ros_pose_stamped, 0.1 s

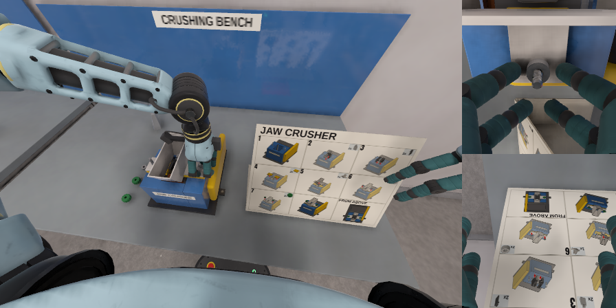R 284 -369 271, 0 0 -100, 0 100 0, 112, tips 19 -66 131, 19 66 131, -19 66 131, -19 -66 131. L 359 99 168, 0 0 -100, 100 -4 0, 29, tips 18 22 131, 19 -23 131, -19 -13 128, -19 13 128. Camera 126 5 545, 60 5 -79, 9 -100 0
right_pose: {position: {x: 0.2835, y: -0.3691, z: 0.2706}, orientation: {x: 0.000, y: -1.000, z: 0.000, w: 0.001}}
right_gripper: {position: 0.1117}
right_thumb: {thumb_x: 0.0186, thumb_y: -0.0659, thumb_z: 0.1311}
right_index: {index_x: 0.0186, index_y: 0.0657, index_z: 0.1312}
right_middle: {middle_x: -0.0186, middle_y: 0.0657, middle_z: 0.1312}
right_ring: {ring_x: -0.0186, ring_y: -0.0657, ring_z: 0.1312}
left_pose: {position: {x: 0.3594, y: 0.0987, z: 0.1682}, orientation: {x: 0.722, y: 0.692, z: -0.001, w: 0.000}}
left_gripper: {position: 0.0286}
left_thumb: {thumb_x: 0.0185, thumb_y: 0.0217, thumb_z: 0.1306}
left_index: {index_x: 0.0186, index_y: -0.0231, index_z: 0.1308}
left_middle: {middle_x: -0.0186, middle_y: -0.0133, middle_z: 0.1278}
left_ring: {ring_x: -0.0186, ring_y: 0.0128, ring_z: 0.1282}

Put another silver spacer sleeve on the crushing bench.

right_pose: {position: {x: 0.2835, y: -0.3693, z: 0.2706}, orientation: {x: 0.000, y: -1.000, z: 0.000, w: 0.001}}
right_thumb: {thumb_x: 0.0186, thumb_y: -0.0658, thumb_z: 0.1312}
left_pose: {position: {x: 0.3597, y: 0.0990, z: 0.1677}, orientation: {x: 0.722, y: 0.691, z: -0.001, w: 0.001}}
left_gripper: {position: 0.0134}
left_thumb: {thumb_x: 0.0185, thumb_y: 0.0152, thumb_z: 0.1285}
left_index: {index_x: 0.0186, index_y: -0.0104, index_z: 0.1266}
left_middle: {middle_x: -0.0186, middle_y: -0.0106, middle_z: 0.1267}
left_ring: {ring_x: -0.0186, ring_y: 0.0100, ring_z: 0.1271}
